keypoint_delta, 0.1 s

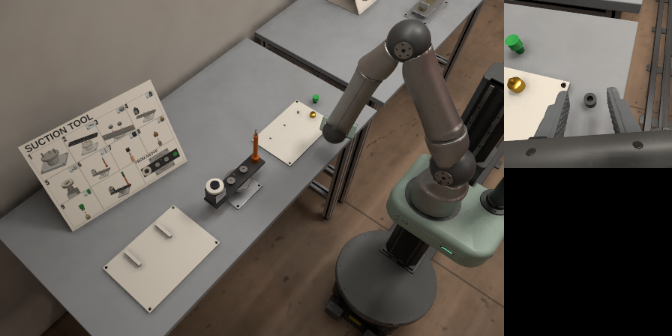R 320 1189 1055, 27 66 70, 93 0 -36, 42. Base. Camera 1249, 1 81 59, 100 -1 0

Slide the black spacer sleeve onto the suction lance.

R504526511501500500501500500 B500500500
